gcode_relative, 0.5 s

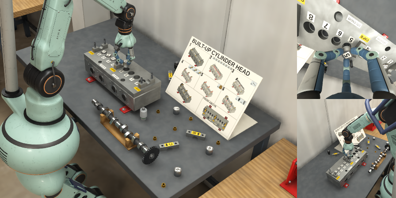R 395 52 997, 1 0 -100, 0 100 0, 24, tips 0 -18 146, 18 10 147, -19 11 147. Base. Camera -476 -1208 1988, 49 61 -62, 79 -62 1

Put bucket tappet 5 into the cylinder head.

G91 G1 X0.8 Y-0.8 Z-25.3 A0.0 B0.0 C0.0 S8.6
M100 (index) -1.0 -0.6 -1.0
M100 (middle) 0.9 -0.5 -0.9
